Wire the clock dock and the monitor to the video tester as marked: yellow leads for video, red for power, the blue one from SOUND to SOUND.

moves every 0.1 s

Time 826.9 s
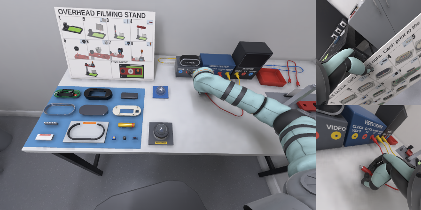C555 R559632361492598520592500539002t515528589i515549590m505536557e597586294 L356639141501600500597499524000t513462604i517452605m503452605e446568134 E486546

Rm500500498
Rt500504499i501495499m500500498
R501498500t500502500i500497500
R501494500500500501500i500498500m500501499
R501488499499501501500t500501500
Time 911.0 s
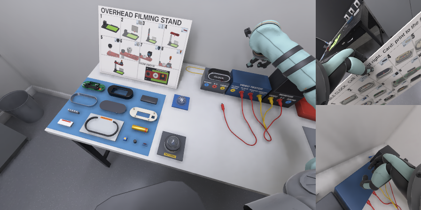C554 R605596369500597526600500503012t514522591i514557592m506536562e611567290 L356640142501600500597499524000t512462604i517452605m503452605e445568134 E486546

R500486499
R501481500
R501480499
R500487499
hold
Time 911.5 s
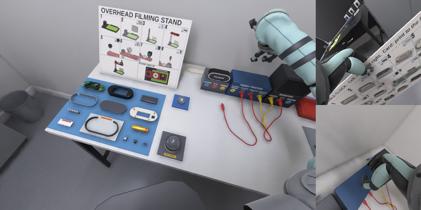C554 R605588369499597526600500503012t514522591i514557592m506536562e612563291 L356640142501600500597499524000t512462604i517452605m503452605e445568135 E486546

R500498500
hold
hold
R500499499499499500500
R499499498498497499500
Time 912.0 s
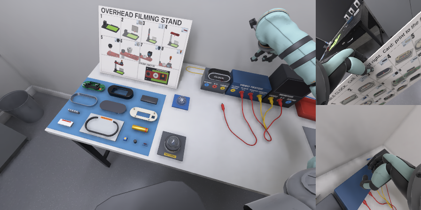C554 R605588369499597525600500504012t514522591i514557592m506536562e612563291 L356640142501600500597499524000t512462604i517452605m503452605e445568135 E486546

R497500498495493498500
R495501497492489497500
R494501496490486496500
R493501494487483495500
R492502493485480494500
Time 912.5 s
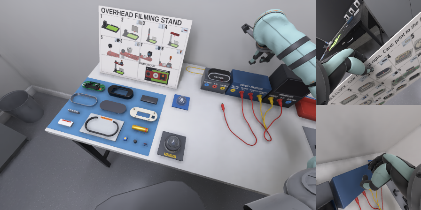C554 R602590367502600509596495526012t514522591i514557592m506536562e611563291 L356640142501600500597499524000t512462604i517452605m503452605e445568135 E486546

R491503492482476493500e500496500
R491504490479473493500e501495501
R491503489477470492500e501496501
R491503488475467491500e500498501
R492502487473465490500e500496500
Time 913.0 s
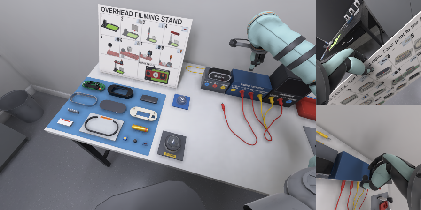C555 R598591360523594475568503573012t514522591i514557592m506536562e612560291 L356639141501600500597499524000t512462604i517452605m503452605e445568134 E486546

R494502486471462489500e500496500
R495501486470460489500e500497501
R496500486468458488500e500497501
R497499488466456487500e499496501
R498498489465455487500e499495501
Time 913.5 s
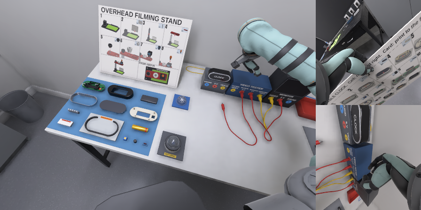C554 R597592353569563463505546589012t514522591i514557592m506536562e611559292 L356640142501600500597499524000t512462604i517452605m503452605e445568134 E486546

R498499490464454487500e500496501
R498499492464454487500e500496502
R497498495463453487500e499495502
R496499497462452487500e499495501
R495500498462452487500e499496501
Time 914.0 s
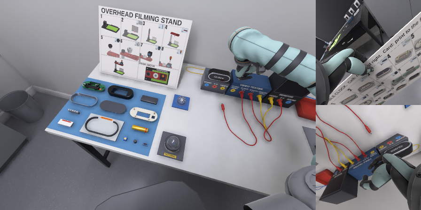C554 R596591351595529511469593521012t514522591i514557592m506536562e611557292 L356640142501600500597499524000t512462604i517452605m503452605e445569135 E486546

R494502499462453487500e500496501
R493504499463453488500e500496501
R491505499463454489500e501496500
R490507498463455489500e500496501
R489508496464456490500e500496501
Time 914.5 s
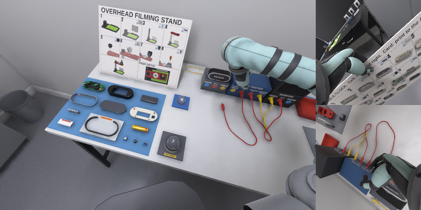C554 R591593352570536562504585447012t514522591i514557592m506536562e612554293 L356640142501600500597499524000t512462604i517452605m503452605e445568134 E486546

R488509495466458491500e500496500
R488510493467460492500e500496500
R489510491468462493500e500496500
R490511489470464494500e500497500
R491510489472467495500e500497500
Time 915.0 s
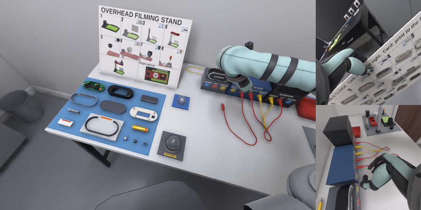C554 R583602348522575563570533436012t514522591i514557592m506536562e612552293 L356640142501600500597499524000t512462604i517452605m503452605e445568135 E486546

R492509488474470495500e500498500
R493508488476472496500e500498500
R494506488479475497500e500498500
R495505489482479497500e500498500
R496504490484482498500e500498500
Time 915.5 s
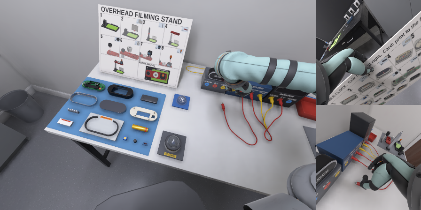C555 R578607340505595532596505471012t514522591i514557592m506536562e612551292 L356639141501600500597499524000t512462604i517452605m503452605e445568134 E486546

R497503492487486499500e500499500
R499502493490489499500e500499500
R499500495493492499500
R500500497496496499500
hold
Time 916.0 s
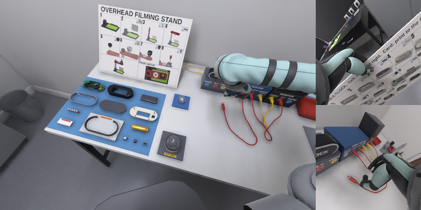C555 R577608336502599516599499489012t514522591i514557592m506536562e612550292 L356639141501600500597499524000t512462604i517452605m503452605e445568134 E486546

hold
hold
R500516500
R501533499501500501500
R500535499
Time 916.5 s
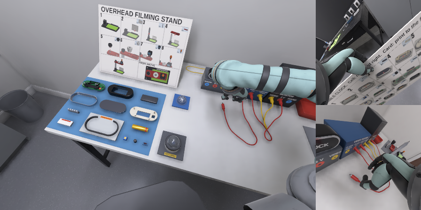C555 R577616336502599516599500489012t514522591i514557592m506536562e612555292 L356639141501600500597499524000t512462604i517452605m503452605e445568134 E486546

R500527500
R500514500
hold
hold
hold
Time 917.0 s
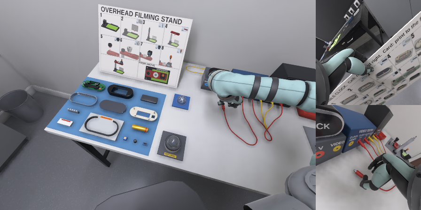C555 R577623336502599516599500489012t514522591i514557592m506536562e611561292 L356639141501600500597499524000t512462604i517452605m503452605e445568134 E486546

hold
R500499500
R500503501500499500500
R500510503500498500500
R500514503500497500500
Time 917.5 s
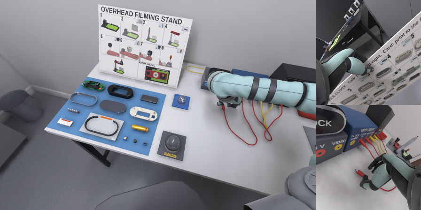C555 R577626337501599516600500491012t514522591i514557592m506536562e611563292 L356639141501600500597499524000t512462604i517452605m503452605e445568134 E486546

R500513502
R500511500
R500509500
R501506500
Lt504475486m501508496
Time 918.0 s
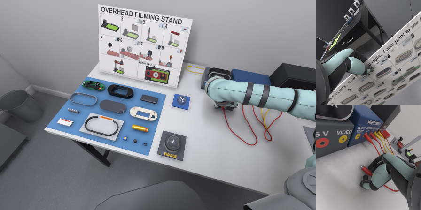C555 R577632338501599516600500492012t514522590i514556591m506536562e610567292 L356639141501600500597499524000t512462604i517452605m503452605e445568134 E486546

hold
hold
Rt500502500i500497500
R501500500t500504500i500495500
hold
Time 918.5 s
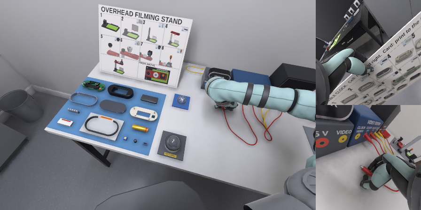C555 R577632338501599516600500493009t515524590i515554591m506536562e610567292 L356639141501600500597499524000t512462604i517452605m503452605e445568134 E486546

Rt500503500i501495500
R500499500t500502500i501496500
Rt500502500i501496500
Rt500502500i500496500
Rt500499500i500499500
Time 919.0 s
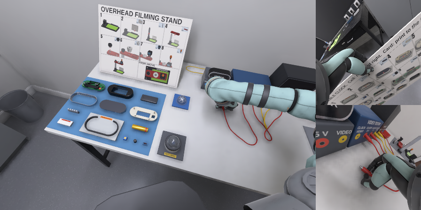C555 R577632338501599516600500492003t515527590i516549592m506536562e610567292 L356639141501600500597499524000t512462604i517452605m503452605e445568134 E486546

Rt500501499i500498499m500500498
Rt501504498i501496497m500500497
hold
Rt501506498i501494498m500500497
Rm500500497
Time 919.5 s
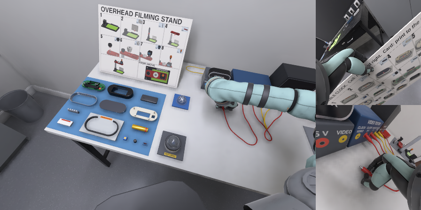C555 R577632338501599516600500492002t515527590i516547591m506536559e610567292 L356639141501600500597499524000t512462604i517452605m503452605e445568134 E486546

hold
R500494499t500506498m500500497
R501489499
R501485500500501500500
R499481501m500500498
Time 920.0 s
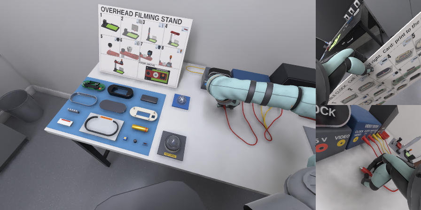C555 R577629337501599516600500492002t515528590i516547592m506536556e610564292 L356639141501600500597499524000t512462604i517452605m503452605e445568134 E486546

R497476502500502502500
R494474505500504503500
R484479512500507506500i501494497m500501499
R476487519500509508500
R478499523501508508500
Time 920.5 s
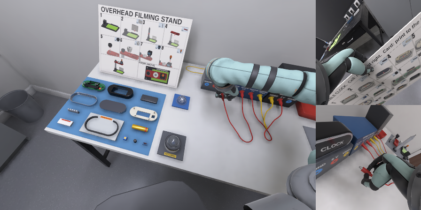C555 R570617343494598517598509482002t514528590i516547592m506537553e607559297 L356639141501600500597499524000t512462604i517452605m503452605e445568134 E486546

R486508524501507506500
R495512521501504504500
R501512515501502502500
R503507507
hold
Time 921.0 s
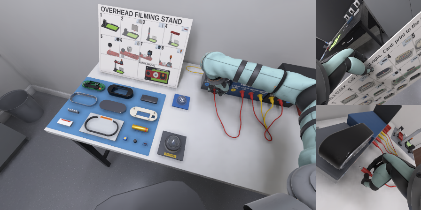C555 R567623352490598518596515475002t514528590i516547592m506537553e601565301 L356639141501600500597499524000t512462604i517452605m503452605e445568134 E486546

hold
hold
R501499500501500500500
R502499502503501500500
R503499503504502499500
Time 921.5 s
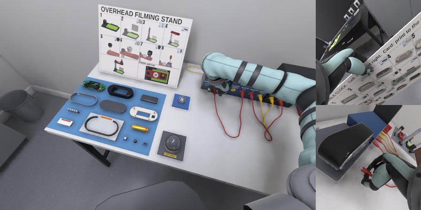C555 R567623353490598520596515475002t514528590i516547592m506537553e602566300 L356639141501600500597499524000t512462604i517452605m503452605e445568134 E486546

R503499503504502499500
R502499503504501499500
R502499503
R502499504
R501499504
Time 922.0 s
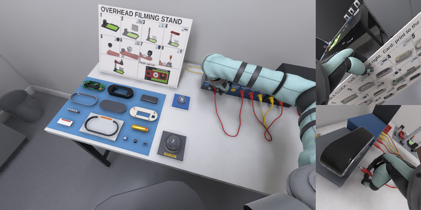C555 R568623355492596525595515474002t514528590i516547592m506537553e601566300 L356639141501600500597499524000t512462604i517452605m503452605e445568134 E486546

R501499504
R502499504501500500500
R502498504
hold
hold
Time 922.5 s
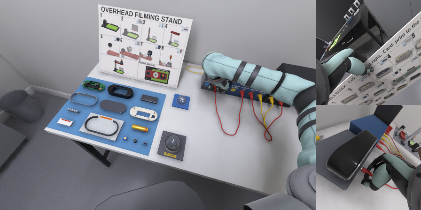C555 R569623357491596526595516474002t514528590i516547592m506537553e601567301 L356639141501600500597499524000t512462604i517452605m503452605e445568134 E486546

hold
R501499503t502507497i501493496
R502499506t503512494i502489492
R502499508t504515493i503487491
R502499509i503486491
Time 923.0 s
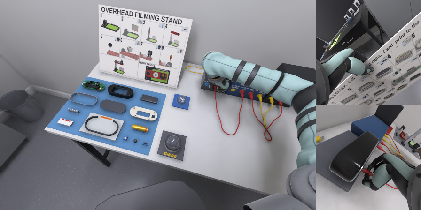C554 R569623359491596526595516474001t513529589i516547591m506537553e600567302 L356639142501600500597499524000t512462604i517452605m503452605e445568135 E486546

R503499510
R503499509
R503499508
hold
R502499503t504514493
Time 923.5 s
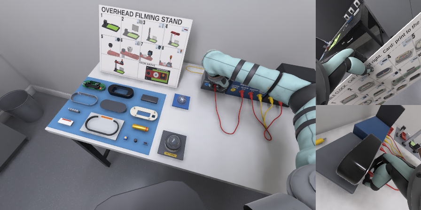C554 R570623361492596526595515474000t512529589i516547591m506537553e600568303 L356640142502600500597498524000t512462604i517452605m503452605e446568135 E486546

R501499500
R501500499
R500499498
hold
hold
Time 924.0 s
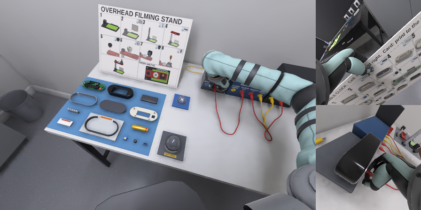C555 R569623359492596526595515474001t513529589i516547591m506537553e600567301 L356639141501600500597499524000t512462604i517452605m503452605e445568134 E486546

hold
hold
R500499499
hold
hold
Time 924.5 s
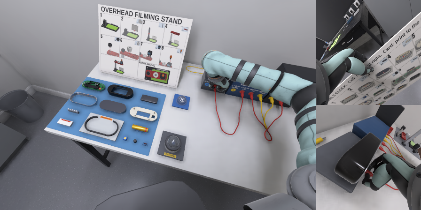C555 R569623359492596526595515474001t513529589i516547591m506537553e600567301 L356639141501600500597499524000t512462604i517452605m503452605e445568134 E486546

Rt502507497i502492496
Rt499500500i500499500
Rt500499500i500501500
Rt500499500i499501500
Rt500498499i499502499
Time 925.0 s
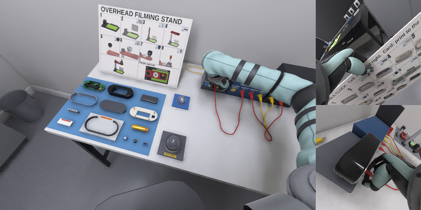C555 R569623359492596526595515474004t513527590i516549592m506537553e600567301 L356639141501600500597499524000t512462604i517452605m503452605e445568134 E486546

Rt500497499i500502499
Rt500493501i498508499m500499503
Rt501496501m500499506
Rt501499501i499505500m500499506
Rm500500505
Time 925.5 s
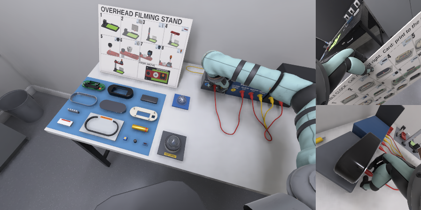C555 R569623359492596526595515474012t513521590i514556591m506536557e600567301 L356639141501600500597499524000t512462604i517452605m503452605e445568134 E486546

R501495496t501501500m500500504
R500487491i500500501
R499478486
R498470482
R497461480
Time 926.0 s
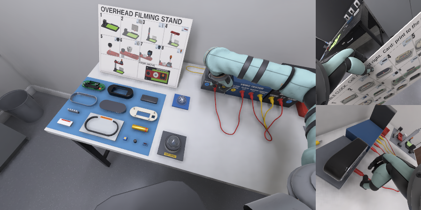C555 R568615354491596527595516474012t514522590i514557592m506536562e603560300 L356639141501600500597499524000t512462604i517452605m503452605e445568134 E486546

R497455479
R495451478 Lt505475485i499519490
R493450478
R493452479e501457495
R494454480e499454492 Lt504475486i497517491e500500500
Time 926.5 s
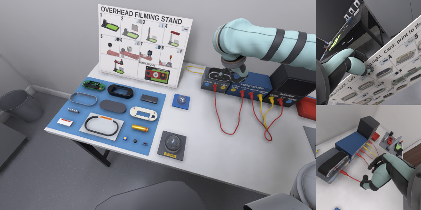C555 R565589342492596527595516474011t514522590i514556592m506536562e607538297 L356639141501600500597499524000t513462603i520453604m503452605e445567134 E486546

R496465484e499465492
R498482492
Li496516493m501510496
R501498500
hold
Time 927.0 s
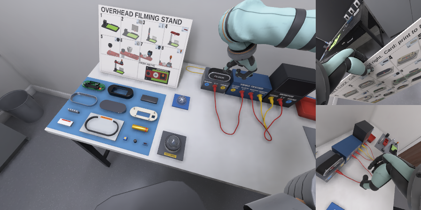C555 R564581338492596526595515474011t514522590i514556592m506536562e607530295 L356639141501600500597499524000t512462603i517453605m503451606e445568134 E486546

R501498501500501500500 Lt505475486i499518490m500511494
R500498503502505501500
R499498506507510503500 Li500519490m501508496
R499498511512517504500
R499497517516525506500
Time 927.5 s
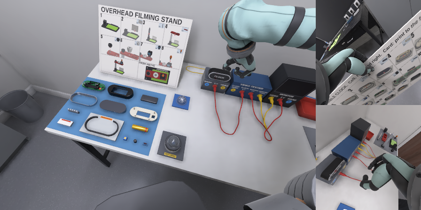C555 R564581341492594534591520464011t514522590i514556592m506536562e606530296 L356639141501600500597499524000t514462604i518452605m503453605e445568134 E486546

R498496521519532508500
R498496524523539510500e494506508
R499495526526545512500e494508509
R499495527528549515500e493507509
R498496528529553517500e492506508
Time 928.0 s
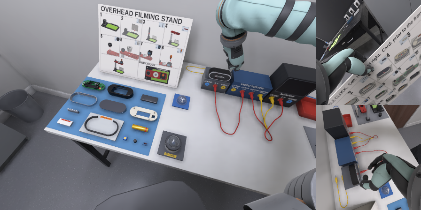C555 R564577356520569570534562429011t514522590i514556592m506536562e602532300 L356639141501600500597499524000t514462604i516452605m504453605e445567134 E486546

R498498528529557520500e490508510
R496498528529560522500e491508509
R495500527528561525500e490507509
R493502528527560527500e491508508
R492502529526558528500e491509508
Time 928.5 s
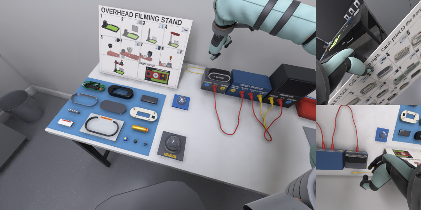C554 R563578372568555548443581488011t514522590i514556592m506536562e596537306 L356640142501600500597499524000t514462604i516452605m504453605e445568134 E486546

R490504529524556529500e492510507 Lt503475486m500508495
R489503529522552530500e492509506
R490501529520548530500
R491500528518543529500
R492500526516538527500
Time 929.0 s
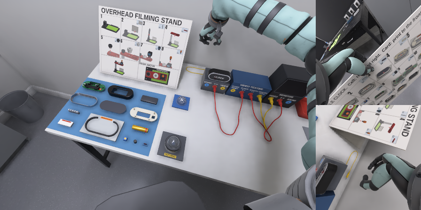C554 R556582387556582507443532576011t514522590i514556592m506536562e591542310 L356640142501600500597499524000t513462603i516452605m504453604e445569134 E486546

R494499523514532524500
R496499520511526520500
R497498516509519516500
R498497511507513512500
R499497505504508507500
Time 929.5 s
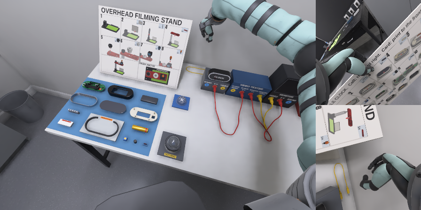C554 R553582397526596504478502598011t514522590i514556592m506536562e588544312 L356640142501600500597499524000t513462603i516452605m503453604e445568134 E486546

R500498501 Lt502475486i500520490m500507497
hold
hold
Li498518491
hold
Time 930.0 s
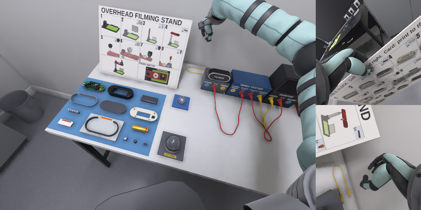C554 R553582398525597505481500598011t514522590i514556592m506536562e588545312 L356640142501600500597499524000t513462603i519453605m503451606e445569134 E486546

R501498498 Li498516492m501510495
hold
Li499518491
Li502521489
hold
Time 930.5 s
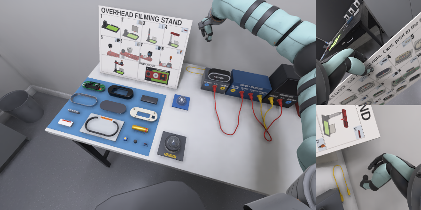C554 R553582398525597505481500598011t514522590i514556592m506536562e588545312 L356640142501600500597499524000t512462603i518452605m503452605e445569134 E486546

R501501499t500502500i500498500 Li498518491
R501518500i500497499
R501539501t500501500i500499500 Li498516492
R499550501501500501500t500501499i500498499
R498552500t500501500i500501500
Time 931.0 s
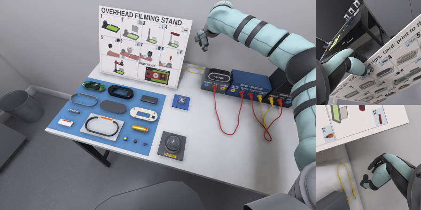C554 R553597398524597505481500598009t514524590i515554591m506536562e588551312 L356640142501600500597499524000t511462603i516453604m503452606e445568134 E486546

R498552499i500501500 Lt505475486i501519490
R498550499t500500501i500500501
R497543499
R498533500
R499518500
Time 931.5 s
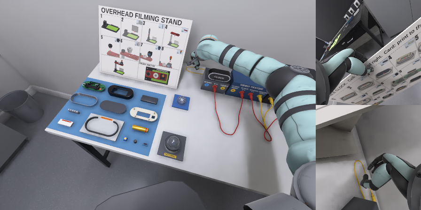C554 R551622398524597505481500598008t514524591i515554592m506536562e584564312 L356640142501600500597499524000t512462603i517453604m503452605e445568134 E486546

R500505499
hold
hold
R500505499 Li499518491
R500513498
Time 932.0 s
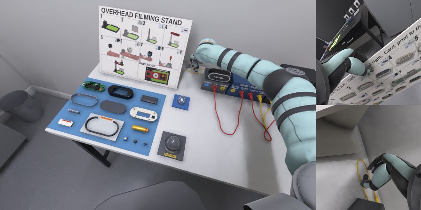C554 R551625398524597505481499598008t514524591i515554592m506536562e583566312 L356640142501600500597499524000t512462603i518453604m503452605e445569135 E486546

R500514498e498505501
R500511499 Li497516492
R501509499
R501507499
R500503498
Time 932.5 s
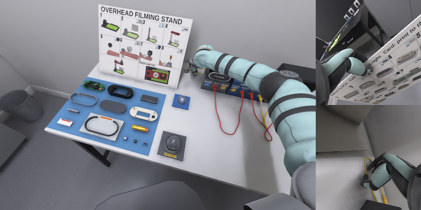C555 R551631398524597506481499598008t514524591i515554592m506536562e582568312 L356639141501600500597499524000t512462603i518453605m503452606e446568134 E486546

Ri500501500 Li499518491m501511494
hold
hold
Rt500502500i500498500
Rt500504500i500496501
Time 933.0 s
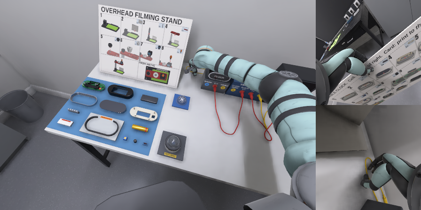C555 R551631398524597506481499598008t514525590i515555591m506536562e582568312 L356639141501600500597499524000t512462603i517453604m503452605e445568134 E486546

hold
Ri500496501
Ri500495500
Rt500501500
R501500499t500496500i500496501
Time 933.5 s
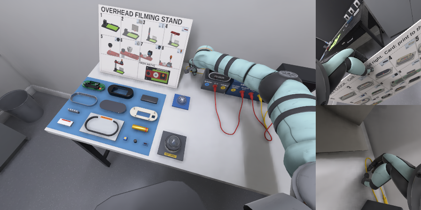C555 R551631398524597506481499598001t514529590i515549591m506536562e582568312 L356639141501600500597499524000t512462603i517453604m503452605e446568134 E486546

Ri500496501
Ri500496501
R501501499i500496500
Ri500496500
Ri500496500
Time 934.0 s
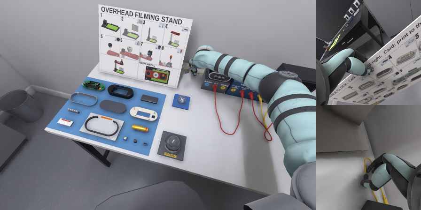C555 R551631398524597506481499598002t514525590i516543591m506536562e582568312 L356639141501600500597499524000t512462603i517453604m503452605e446568134 E486546

hold
Rt500501500i500499500
Rt500503500m500500498
hold
Ri500499500m500500498
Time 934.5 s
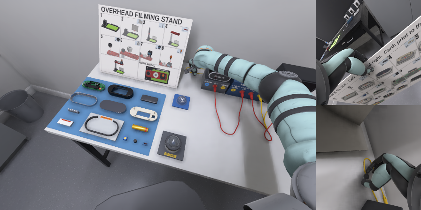C555 R551631398524597506481499598000t514527590i516541591m506536561e582568312 L356639141501600500597499524000t512462603i517453604m503452605e446568134 E486546

Rt501502499m500500498 Lt505475486
R501498500t501502499i501498499
R501494500
R500489499t500502500i500498499
R500484498m500501499
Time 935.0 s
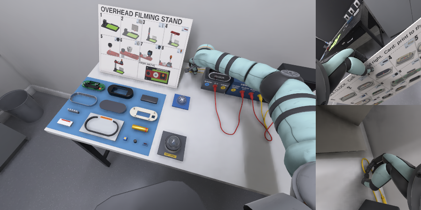C555 R551630398524597505481499598000t514528590i517540590m506536559e583567312 L356639141501600500597499524000t513462603i517453604m503452605e445568134 E486546

R500478499t501503500
R501471499
R502466499499500500500
R504461500
R506460500499501501500
